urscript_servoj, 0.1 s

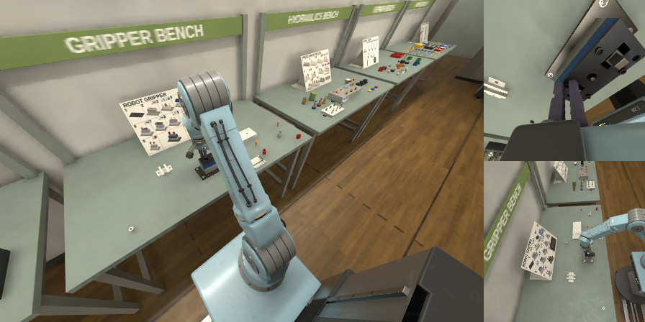R joints 2 36 -7 101 -7 51 16, 573 -69 97, 0 0 -100, -68 -73 0, 7. Torso joints 457. Base. Camera 2 135 665, 54 -42 -73, -62 -78 0
servoj([0.0426, 0.6235, -0.1309, 1.7613, -0.1199, 0.8927, 0.2861])
rq_move(230)
set_torso([0.457])
set_base([0.000, 0.000, 0.0000])

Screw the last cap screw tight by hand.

servoj([0.0395, 0.6249, -0.1366, 1.7560, -0.1157, 0.8976, 0.3670])
rq_move(177)
